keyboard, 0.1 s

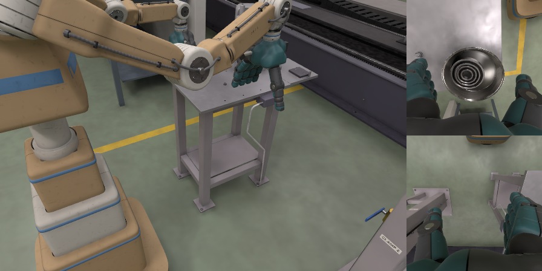R 201 492 846, 0 100 0, -48 0 87, 156, tips 0 -96 181, 43 93 184, 14 93 184, -14 93 184, -43 93 184. L -95 639 1334, 1 100 0, -94 1 -33, 156, tips 0 113 169, 43 -112 172, 14 -112 172, -14 -112 172, -43 -112 172. Camera 1406, 1 63 77, 100 -1 0

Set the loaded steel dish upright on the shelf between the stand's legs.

L> f1 thumb 0 4 -2
